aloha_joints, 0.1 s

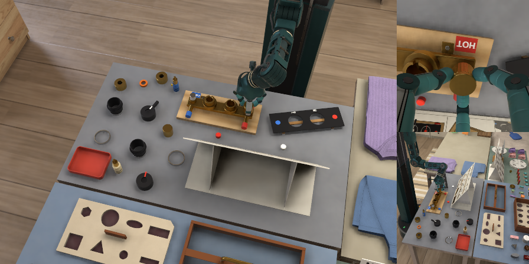R joints -9 -3 99 -39 -108 -78, 344 -26 71, 0 0 -100, 20 98 0, 30, tips 0 -24 152, 20 12 152, -19 11 152. Torso joints 838. Base. Camera 1197 227 1321, -46 -25 -85, -43 90 -3
[-0.159, -0.052, 1.728, -0.687, -1.884, -1.357, 0.20, 0.000, -0.024, 0.152, 0.020, 0.012, 0.152, -0.019, 0.011, 0.152, 0.838, 0.000, 0.000, 0.000]

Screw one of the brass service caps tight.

[-0.164, -0.056, 1.735, -0.687, -1.889, -1.354, 0.16, 0.000, -0.025, 0.152, 0.020, 0.012, 0.153, -0.019, 0.011, 0.153, 0.838, 0.000, 0.000, 0.000]
